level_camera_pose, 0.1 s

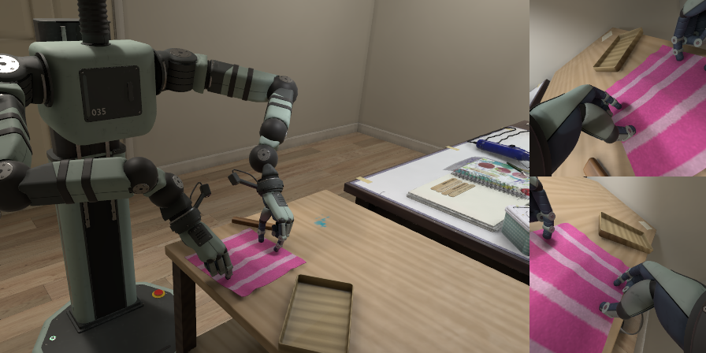R -67 532 743, 21 96 21, 68 1 -73, 23, tips 13 14 104, 13 63 105, 5 37 62, -8 34 56. L 37 531 854, -21 96 -20, -70 0 72, 23, tips 13 -15 104, 13 -64 105, 5 -36 62, -8 -34 56. Camera 544, 2 39 92, 100 -5 0
R483633436521596521568501427023t500500500i500500500m500500500r500500500 L509633464479596480430500572023t500500500i500500500m500500500r500500500

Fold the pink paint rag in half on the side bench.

R483634436521596521568501427027t500498500i499504500 L509633464479596480430500572026t500502500i500498500
